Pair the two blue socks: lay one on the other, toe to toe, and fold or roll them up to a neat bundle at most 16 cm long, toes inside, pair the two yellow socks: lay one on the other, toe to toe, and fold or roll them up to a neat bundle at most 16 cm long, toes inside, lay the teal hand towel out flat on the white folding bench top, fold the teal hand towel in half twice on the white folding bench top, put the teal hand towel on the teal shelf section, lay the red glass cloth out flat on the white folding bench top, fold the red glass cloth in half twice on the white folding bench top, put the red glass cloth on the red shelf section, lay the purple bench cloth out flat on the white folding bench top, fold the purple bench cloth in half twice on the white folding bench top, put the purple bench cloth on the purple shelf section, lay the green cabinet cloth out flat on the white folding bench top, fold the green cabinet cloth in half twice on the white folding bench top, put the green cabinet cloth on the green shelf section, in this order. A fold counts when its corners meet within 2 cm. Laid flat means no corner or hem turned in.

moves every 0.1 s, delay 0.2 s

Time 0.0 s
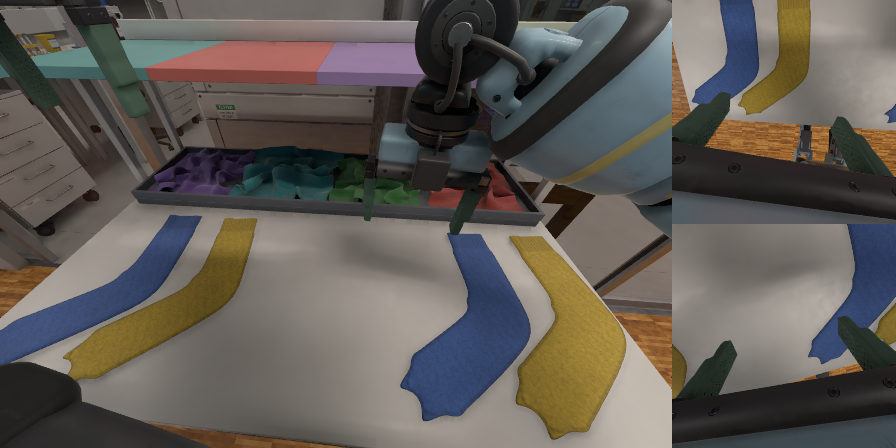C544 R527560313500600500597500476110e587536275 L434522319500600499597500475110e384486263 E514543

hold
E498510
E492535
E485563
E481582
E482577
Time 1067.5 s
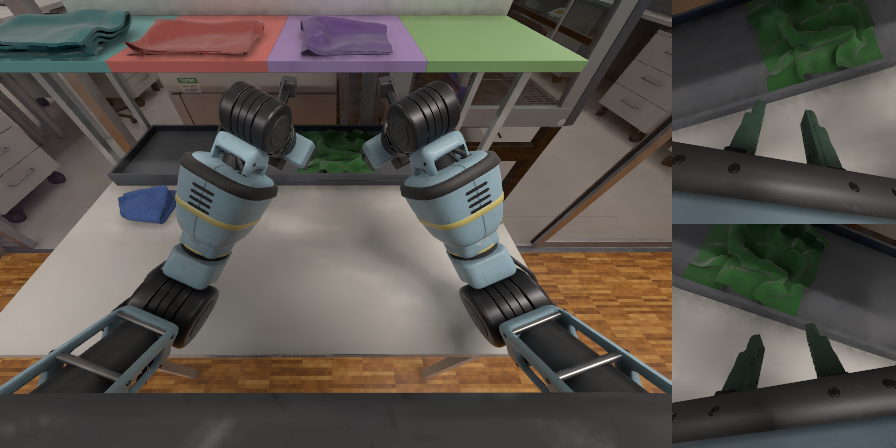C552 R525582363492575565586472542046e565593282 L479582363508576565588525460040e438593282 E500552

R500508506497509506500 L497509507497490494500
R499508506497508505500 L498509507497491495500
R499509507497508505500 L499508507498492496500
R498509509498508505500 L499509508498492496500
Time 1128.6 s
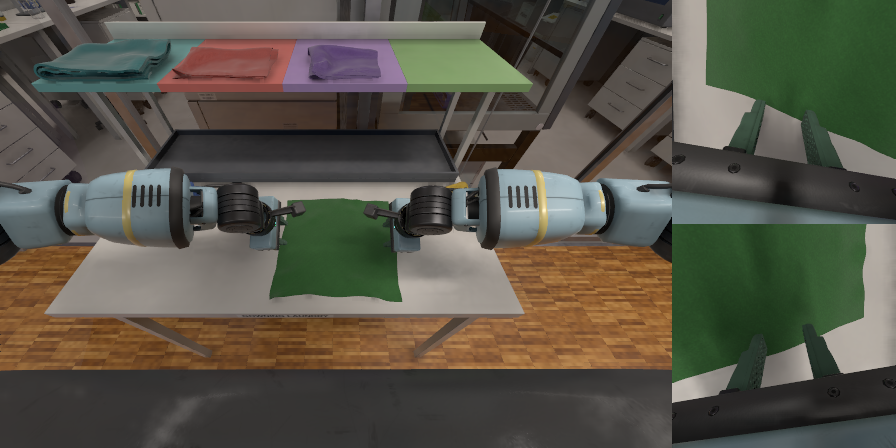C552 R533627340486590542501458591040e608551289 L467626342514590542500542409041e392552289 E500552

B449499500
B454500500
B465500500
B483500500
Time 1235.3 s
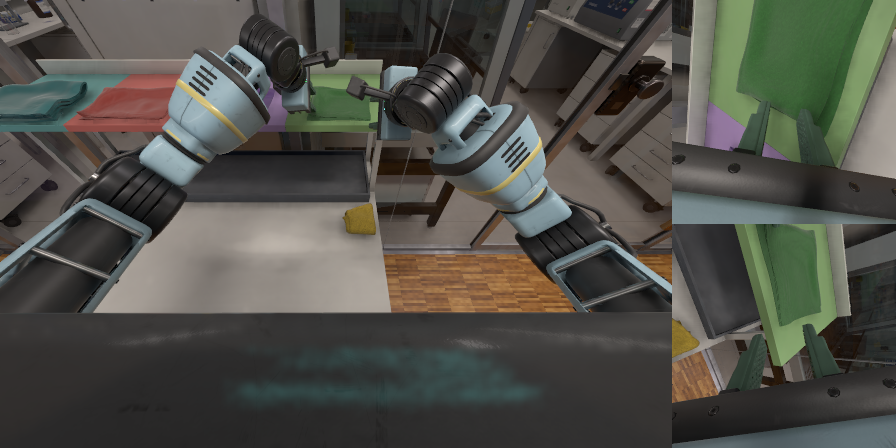C552 R521564377479552583500415553040e589578300 L486570402521569569500571429030e429563310 E500552

L499504497
L499503498
L499503499499500500500
L500503500
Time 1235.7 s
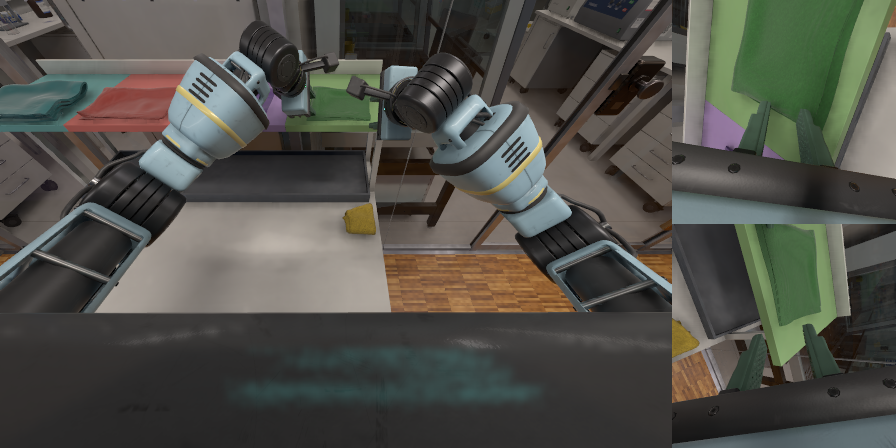C552 R521564377479552583500415553040e589578300 L486571401521569569500571430029e427565309 E500552

hold
hold
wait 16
L500501500
L500498500
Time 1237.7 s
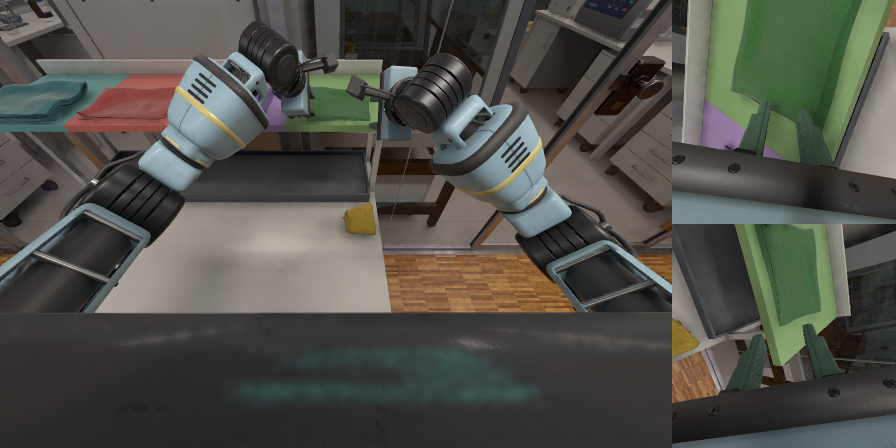C552 R521564377479552583500415553040e589578300 L486571400521569569500571429029e427565309 E500552

L500494500
L500490500
L501490500500500501500
L501493499500501501505
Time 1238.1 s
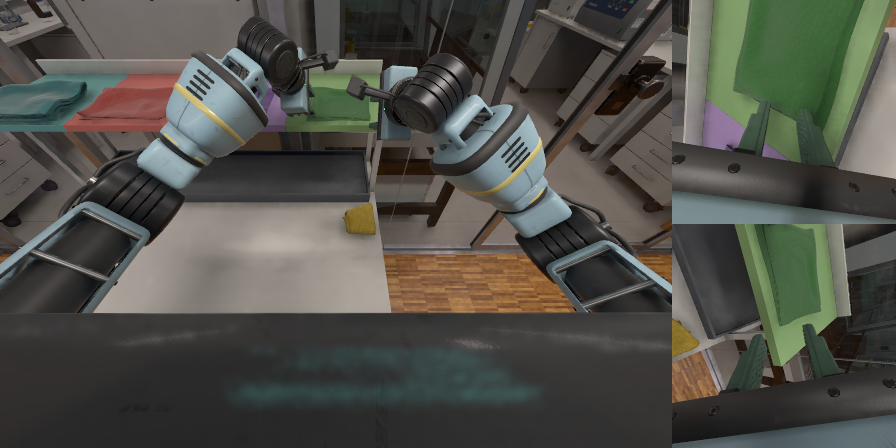C552 R521564377479552583500415553040e589578300 L486569400521569569500570429030e427564309 E500552

L500494495501501500500
L499495490503500500503
L499496484506500500500
L500497481507500500500
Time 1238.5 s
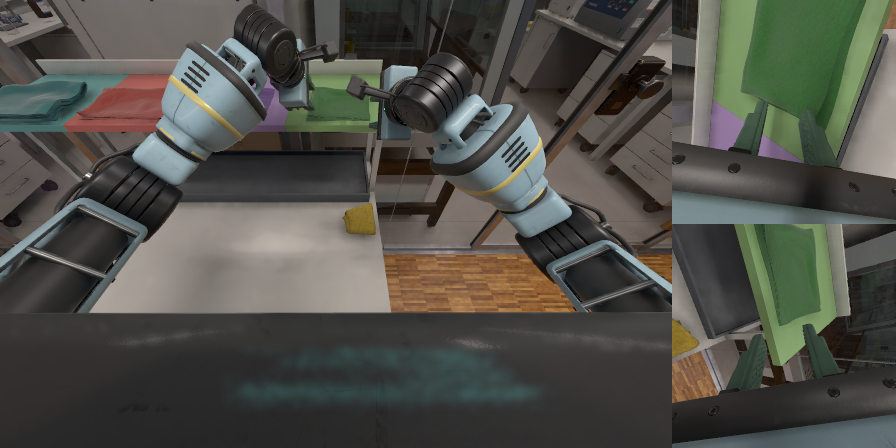C552 R521564377479552583500415553040e589578300 L486566399521569570499571430035e427563310 E500552

L500498483506500500500
L500498487504500500500e489505496
L500499493502500500500
L500500498501500500504
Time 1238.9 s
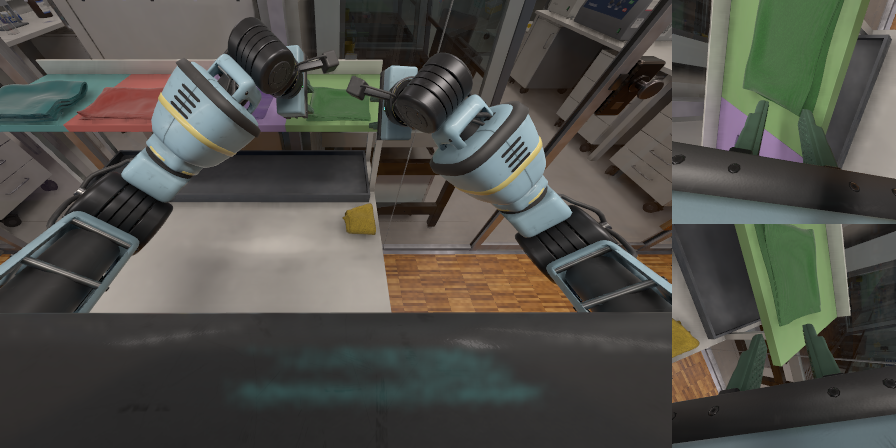C552 R521564377479552583500415553040e589578300 L486565391521562576499578437034e421568308 E500552

hold
hold
L500500500500500500497
hold
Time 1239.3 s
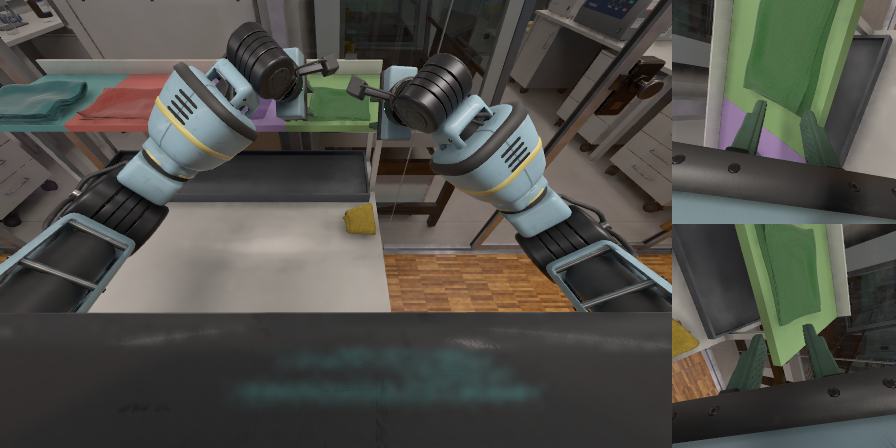C552 R521564377479552583500415553040e589578300 L486565390521561577499579438038e420568307 E500552

hold
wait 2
L500500497
L500500492502500500503
L500500486503500500500
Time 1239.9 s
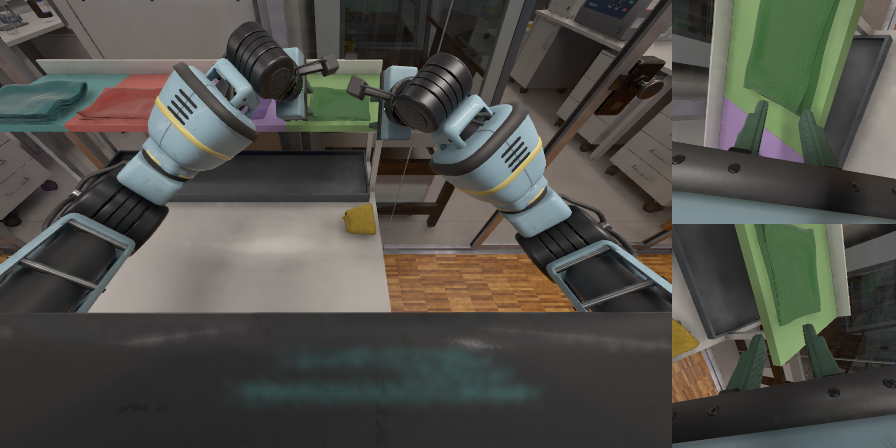C552 R521564377479552583500415553040e589578300 L486564390521561577499579438035e420568307 E500552

L500500481504500500500
L500499479505500500500
L501500480505500500500
L501500485503500500500
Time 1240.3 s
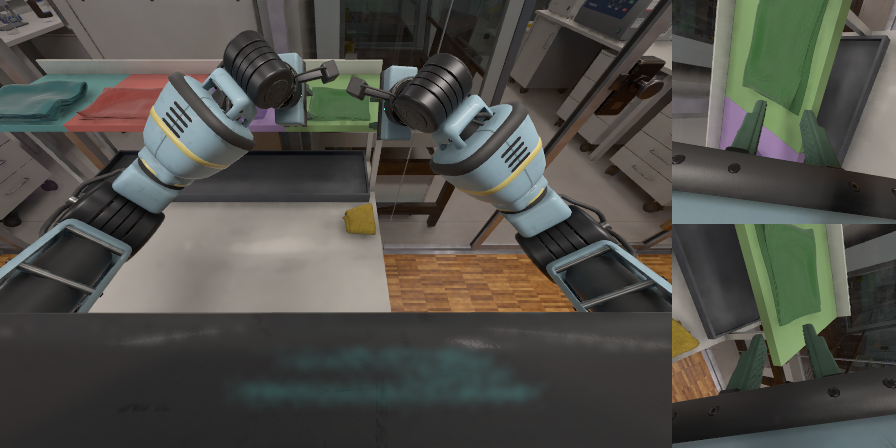C552 R521564377479552583500415553040e589578300 L486564385521558579499581441038e417571306 E500552

L500500489502500500505
hold
L500500499
L500500500500500500497
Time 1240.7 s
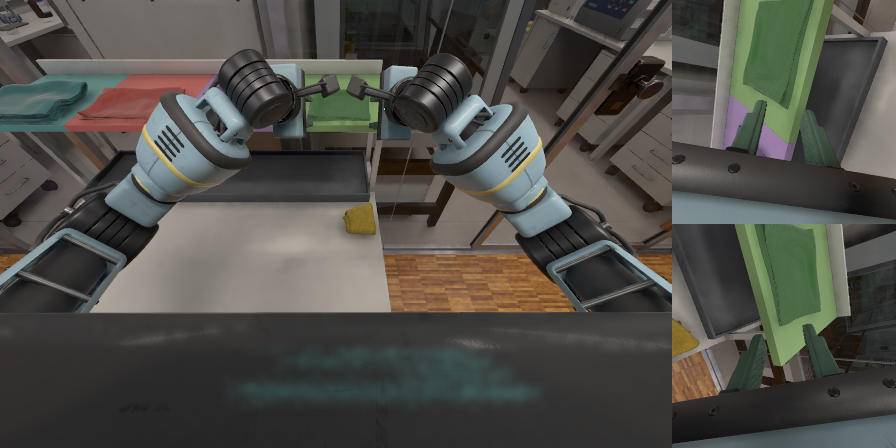C552 R521564377479552583500415553040e589578300 L486564378521553582499584446038e414574304 E500552

hold
L500500500
hold
hold
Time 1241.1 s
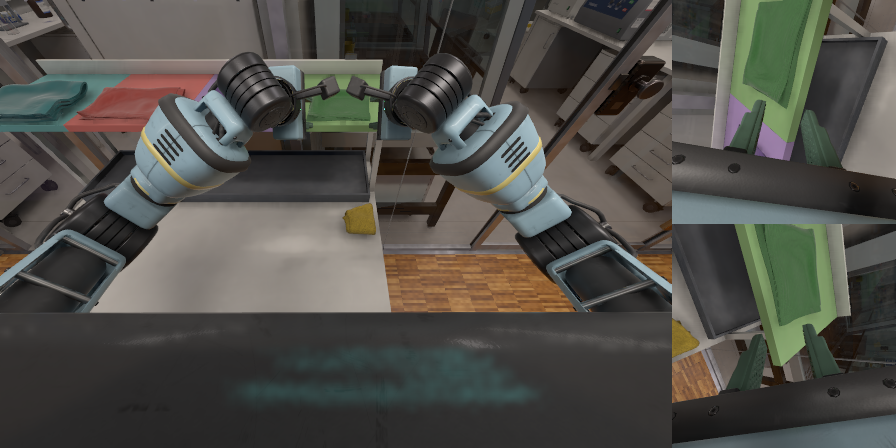C552 R521564377479552583500415553040e589578300 L486564377521553582499584446040e413574303 E500552

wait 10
R502502497499500500504 L497502497499500500505
R505505492497500500510 L494505492498500500510
R508508487495500500500 L490508486496500500500
R511511483494500500504 L487512482494500500505
R513515479493500499500 L485515479493500500500
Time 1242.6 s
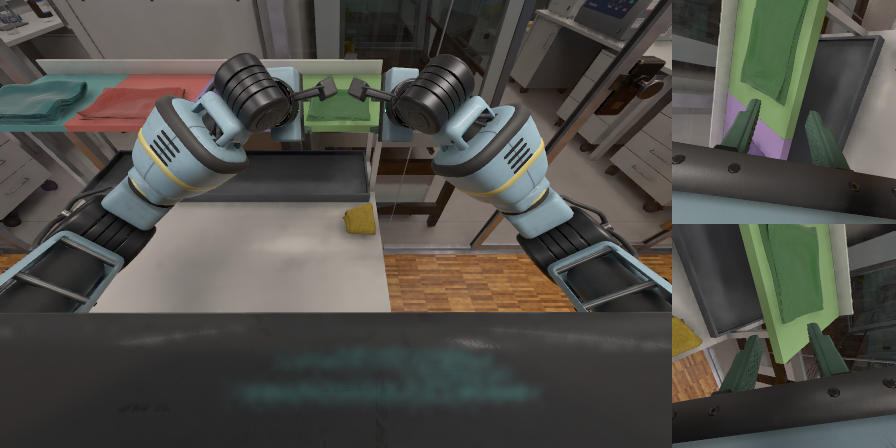C552 R522565375479554582500416555050e590579300 L485565376521554582499584445050e412575303 E500552

R515517478493500499505 L483517477493499500505
R515517479493501500500 L483517478493499500500
R515518481493501500508 L483517481493500500508
R515519483494500500500 L481519484494500500500
